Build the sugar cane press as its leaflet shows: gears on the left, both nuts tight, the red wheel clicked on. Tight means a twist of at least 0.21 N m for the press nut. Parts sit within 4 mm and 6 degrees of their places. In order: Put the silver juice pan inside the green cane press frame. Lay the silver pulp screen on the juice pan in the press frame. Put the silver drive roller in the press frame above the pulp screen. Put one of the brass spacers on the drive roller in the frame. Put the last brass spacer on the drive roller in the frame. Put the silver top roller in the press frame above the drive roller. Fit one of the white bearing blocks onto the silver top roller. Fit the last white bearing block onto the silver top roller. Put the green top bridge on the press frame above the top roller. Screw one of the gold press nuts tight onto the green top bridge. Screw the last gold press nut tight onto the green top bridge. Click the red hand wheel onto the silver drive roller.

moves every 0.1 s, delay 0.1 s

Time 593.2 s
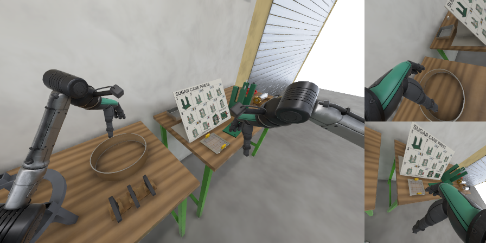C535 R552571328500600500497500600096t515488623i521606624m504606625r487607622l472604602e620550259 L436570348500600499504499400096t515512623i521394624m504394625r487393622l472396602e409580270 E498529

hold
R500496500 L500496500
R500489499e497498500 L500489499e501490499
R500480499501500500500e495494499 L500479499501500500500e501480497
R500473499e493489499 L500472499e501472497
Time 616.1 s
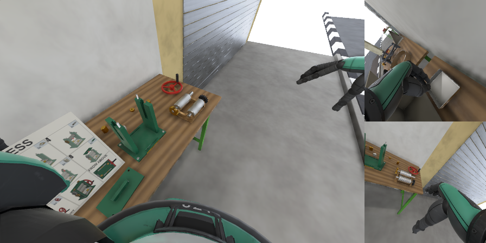C550 R604554325481597516446477581096t515488623i521606624m504606625r487607622l472604602e627546222 L339598300500600499578501562000t515460625i521445626m504447626r488446622l472447609e377507245 E510548

L499509498500497500500t500514499i500487500m500486500r500486500l500487500
L499514497500495499500t500519500i500482500m500483500r500483500l500484500
L499515497500494499500t500519500i500481500m500483500r500483500l500484500
L498516497500494500500t500519500i500481500m500483500r500481500l500481500
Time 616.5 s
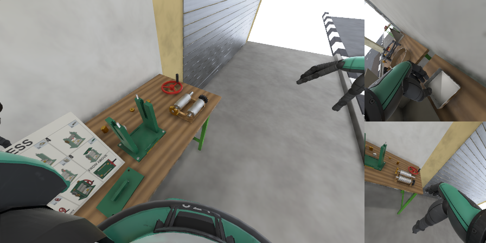C550 R604554325481597516446477581096t515488623i521606624m504606625r487607622l472604602e627546222 L338602299501600499575500566029t515475625i521431626m504432626r488431622l472432610e376508247 E510548

L498516497500494500500t500519500i500482500m500481500r500485500l499479499
L499516497500494500500t500519500i500482500m500480500r500484500l500480497
L499516497500494500500t500515501i500482500m500480500r500482500l501484495
L499516497500495500500t500518498m500481499r500481499l501486493
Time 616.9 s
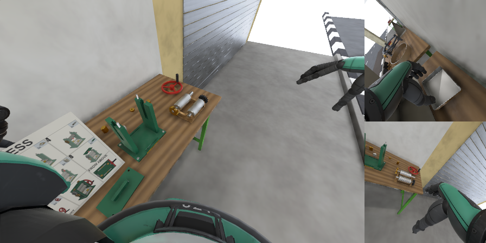C550 R604554325481597516446477581096t515488623i521606624m504606625r487607622l472604602e627546222 L338609298502600499569500572076t515498625i521407626m504408626r488410622l471406608e375512249 E510548

L498516497500495500500t500518494i500484494m500483496r500480496l501487492
L499516497500494500500t500518492i500484492m500482492r500486495l500486491
L499516497500494500500t500517490i500477487m500486491r500481489l499485489
L499515497500495500500t502517488i500480486m500483487r500482487l497484486
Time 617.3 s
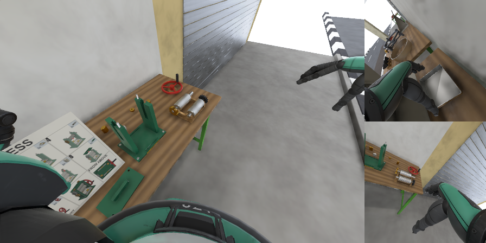C550 R604554325481597516446477581096t515488623i521606624m504606625r487607622l472604602e627546222 L337616297502600499563500577096t515520619i521390622m504386621r487388618l473392600e375517252 E510548

L498514497500495500500t502514489i500484486m500489491r500487490
L499509498m500490492r500493494
L500504499t497504496r500496496l499496496
Lt498501498i500498498l499496496
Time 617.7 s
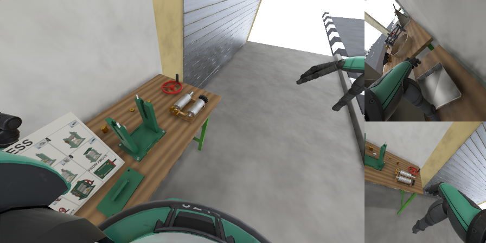C550 R604554325481597516446477581096t515488623i521606624m504606625r487607622l472604602e627546222 L337620296502600499559500581096t517536607i521372608m504371609r487372606l471380590e375521254 E510548

Ll499496495
Ll499496496
L500503500500499500500
L499512501
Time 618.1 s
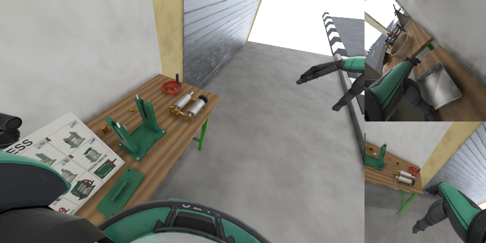C550 R604554325481597516446477581096t515488623i521606624m504606625r487607622l472604602e627546222 L337621296502600499559500581096t515536606i521370607m504370608r487369604l470376585e374521254 E510548

L499521501
L499526501
L500526500
L500521499
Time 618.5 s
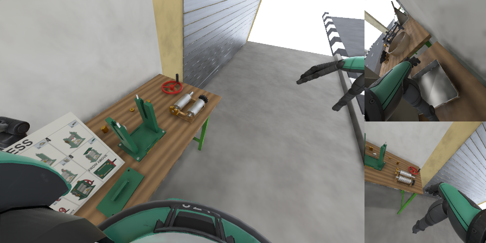C550 R604554325481597516446477581096t515488623i521606624m504606625r487607622l472604602e627545222 L337629296502600499558500581096t515536606i521370607m504370608r487369604l469375583e374526256 E510548

L500513500
L500506500
hold
hold
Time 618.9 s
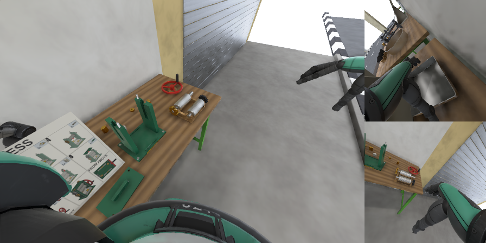C550 R604554325481597516446477581096t515488623i521606624m504606625r487607622l472604602e627546222 L337634296502600499558500581096t515536606i521370607m504370608r487369604l469375583e375530258 E510548

hold
Lt500497504i500504504m500504504r500504504l501503504
Lt500496506i500505505m500505505r500505505
Lt500496505l501503504
Lt500497503i500505504m500505504r500505504l501503504
Lt500496502i500506504m500505504r500505504l501504504
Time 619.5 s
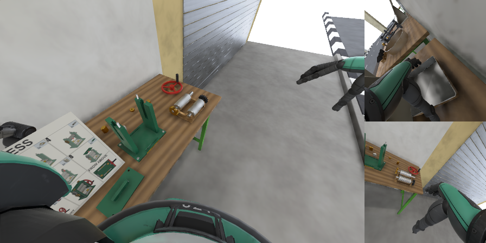C550 R604554325481597516446477581096t515488623i521606624m504606625r487607622l472604602e627546222 L337634296502600499558500581096t515532611i521375611m504374612r487374608l470378587e375530258 E510548

Li500506504m500505504r500505504l501504505
Lt500497502i500505504m500505504r500505504l501504504
Lt500498502i500499500m500505504r500505504l501504504
Lt500498502i500499499m500505504r500505504l501505505
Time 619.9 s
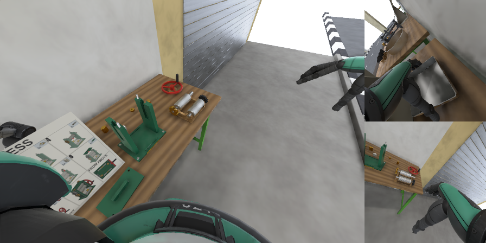C550 R604554325481597516446477581096t515488623i521606624m504606625r487607622l472604602e627546222 L336634296502600499558500581096t515529613i521379615m504380617r488379613l471383592e375530258 E510548

Lt500497502m500503502r500506504l500505504
Lt500496502i500499499m500500499r500500499l500505504
Lt500495502r500499499l500504503
Lt500493503i500503502m500504501r500503501l500501501
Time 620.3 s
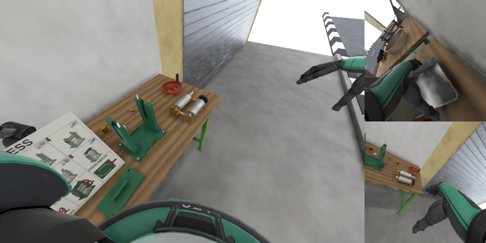C550 R604554325481597516446477581096t515488623i521606624m504606625r487607622l472604602e627546222 L336634296502600499558500581096t515525616i521379614m504383620r487383616l472389597e375530258 E510548

Lt500485506i500509504m500508503r500502501
Lt501476508i500514506m500511504r500504502
Lt501475507r500505502
L500500500t501474507i500511504m500512503l500501501
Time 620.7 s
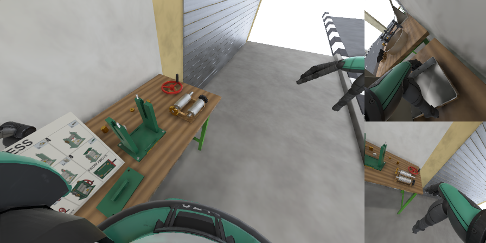C550 R604554325481597516446477581096t515488623i521606624m504606625r487607622l472604602e627546222 L337634296502600499558500581096t515522617i521383616m504384620r487383616l472390598e374530258 E510548

Lr500505502
L500498500
L500496500
L499493500t499475506i499511505
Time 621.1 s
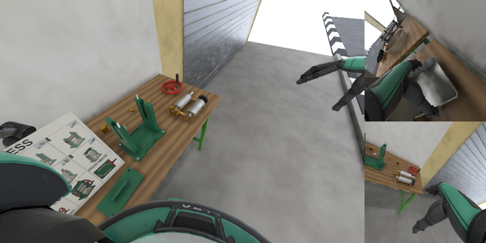C550 R604554325481597516446477581096t515488623i521606624m504606625r487607622l472604602e627546222 L337634296502600499559500581096t516520618i521383616m504384620r487383616l472391599e375530258 E510548

L500490500
L500487500
L500485500t497476506i500512504m501512503r501505502
L500484500
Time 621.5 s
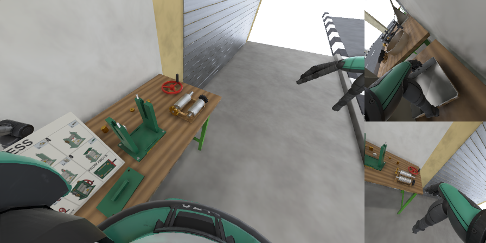C550 R604554325481597516446477581096t515488623i521606624m504606625r487607622l472604602e627546222 L337631296502600499558500581096t516520618i521383617m503384620r487384616l472391599e375528257 E510548

L500485500
L500489499
L500494499
hold
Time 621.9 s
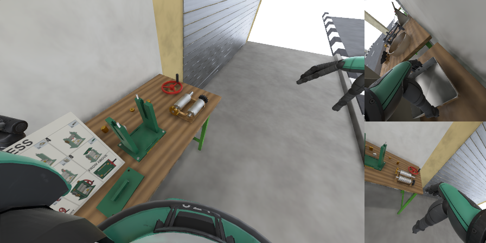C550 R604554325481597516446477581096t515488623i521606624m504606625r487607622l472604602e627546222 L337626296502600499558500581096t516521618i521384617m504384620r488384616l472391599e374524256 E510548

hold
L501492501
L501485501
L502475503500502500500
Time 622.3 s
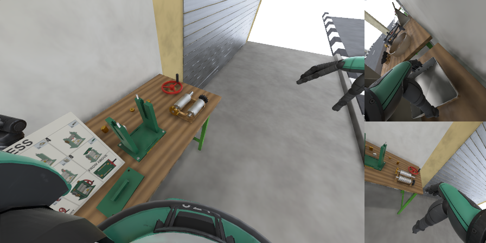C550 R604554325481597516446477581096t515488623i521606624m504606625r487607622l472604602e627546222 L337624296502600499558500581096t515521618i521384617m504384620r488384616l472391599e375523255 E510548

L504469505500504500500
L507460509501509500500
L510456513501514500500
L512453515500517500500
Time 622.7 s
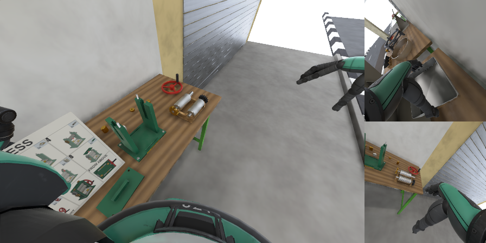C550 R604554325481597516446477581096t515488623i521606624m504606625r487607622l472604602e627546222 L339611299502600499565499576096t515521618i521384617m504384620r488384616l472391599e375516252 E510548

L514454517500519500500
L515454518500522500500
L516456519500525500500e505483483
L517457519500527500500e506484482
